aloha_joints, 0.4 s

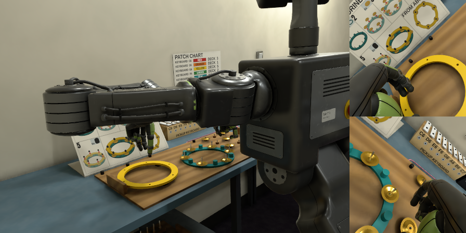R joints 88 48 -103 116 45 -62 73, 489 -154 63, 0 -1 -100, 99 16 0, 29, tips 16 16 107, 16 77 108, 6 43 74, -10 40 66, -21 39 60. L joints 103 77 -104 137 57 -69 67, 402 267 141, 0 0 -100, -100 0 0, 37, tips 15 -21 124, 24 -73 125, 7 -73 125, -10 -40 66, -21 -39 60. Torso joints 400. Base. Camera -398 610 439, 84 -49 -22, -51 -86 -7
[1.795, 1.340, -1.821, 2.385, 0.996, -1.211, 1.165, 0.39, 0.015, -0.021, 0.124, 0.024, -0.073, 0.125, 0.007, -0.073, 0.125, -0.010, -0.040, 0.066, -0.021, -0.039, 0.060, 1.536, 0.842, -1.806, 2.028, 0.794, -1.089, 1.275, 0.31, 0.016, 0.016, 0.107, 0.016, 0.077, 0.108, 0.006, 0.043, 0.074, -0.010, 0.040, 0.066, -0.021, 0.039, 0.060, 0.400, 0.000, 0.000, 0.000]

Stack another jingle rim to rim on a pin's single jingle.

[1.807, 1.340, -1.812, 2.384, 1.016, -1.222, 1.157, 0.39, 0.015, -0.020, 0.124, 0.023, -0.073, 0.125, 0.007, -0.073, 0.125, -0.010, -0.040, 0.066, -0.021, -0.039, 0.060, 1.493, 0.899, -1.874, 1.927, 0.758, -0.910, 1.184, 0.31, 0.015, 0.016, 0.107, 0.016, 0.078, 0.108, 0.006, 0.043, 0.074, -0.010, 0.040, 0.066, -0.021, 0.039, 0.060, 0.395, 0.000, 0.000, 0.000]
